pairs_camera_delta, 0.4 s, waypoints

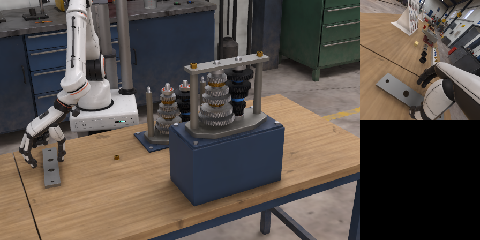R -475 140 1696, 3 91 42, -96 14 -25, 70, tips 21 21 177, 34 112 178, 9 112 178, -14 57 94, -30 56 84. Base. Camera 1676, -2 -90 -43

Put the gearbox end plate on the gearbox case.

position x=+6 y=+5 z=+4 grip=-1 thumb thumb_x=+0 thumb_y=+0 thumb_z=+0 index index_x=+0 index_y=+0 index_z=+0 middle middle_x=+0 middle_y=+0 middle_z=+0 ring ring_x=+0 ring_y=+1 ring_z=+0 little little_x=+0 little_y=+0 little_z=-1 | base forward=+0 left=+0 turn_left=+0.0
